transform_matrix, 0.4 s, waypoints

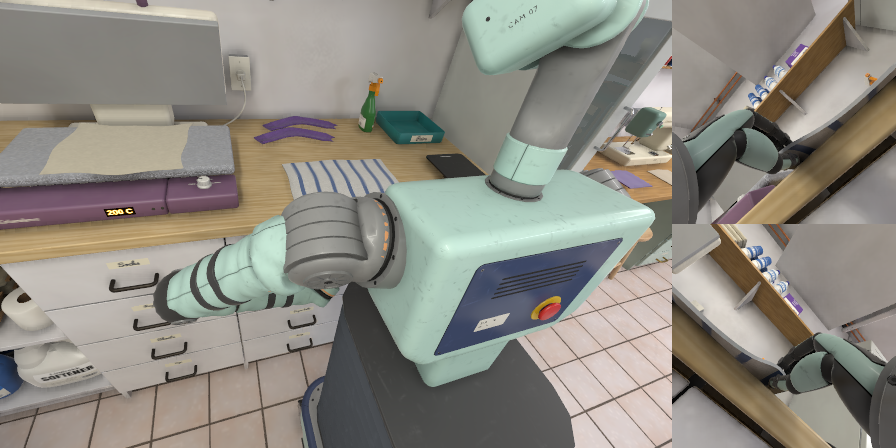R 390 -151 607, 96 -1 -26, 26 0 96, 2, tips 13 32 105, 18 48 106, 4 46 106. L 391 164 607, 97 0 -26, -26 0 -97, 4, tips 13 -30 105, 18 -48 105, 4 -47 105. Base. Camera -196 339 1133, 69 -31 -66, -30 -95 13
right matrix: 0.006 0.263 0.965 0.390 1.000 -0.003 -0.005 -0.151 0.002 0.965 -0.263 0.607; gripper: 0.002; thumb: 0.013 0.032 0.105; index: 0.018 0.048 0.106; middle: 0.004 0.046 0.106
left matrix: -0.004 -0.258 0.966 0.391 -1.000 0.001 -0.004 0.164 0.000 -0.966 -0.258 0.607; gripper: 0.004; thumb: 0.013 -0.030 0.105; index: 0.018 -0.048 0.105; middle: 0.004 -0.047 0.105
base: 0.000 0.000 0.000

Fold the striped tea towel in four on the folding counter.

right matrix: 0.007 0.405 0.914 0.401 1.000 -0.007 -0.004 -0.152 0.005 0.914 -0.405 0.624; gripper: 0.000; thumb: 0.012 0.036 0.105; index: 0.018 0.039 0.104; middle: 0.003 0.040 0.105
left matrix: -0.003 -0.401 0.916 0.403 -1.000 0.000 -0.003 0.164 0.001 -0.916 -0.401 0.624; gripper: 0.000; thumb: 0.013 -0.037 0.105; index: 0.018 -0.041 0.106; middle: 0.004 -0.039 0.106
